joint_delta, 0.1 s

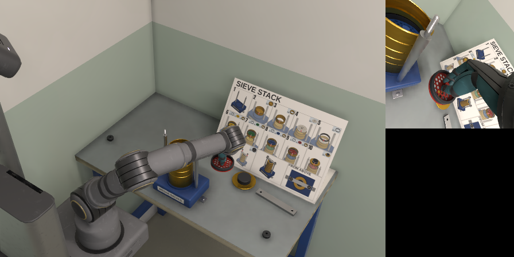R joints 97 37 73 97 -1 55 -67, 442 -199 148, 0 0 -100, 82 58 0, 5, tips 13 29 104, 17 46 106, 3 46 105. Torso joints 427. Base. Camera -506 -713 1207, 63 42 -65, 56 -83 1

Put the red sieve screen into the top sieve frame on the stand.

R590379618522584523570495t501513496i499490496m500497498 B500500500
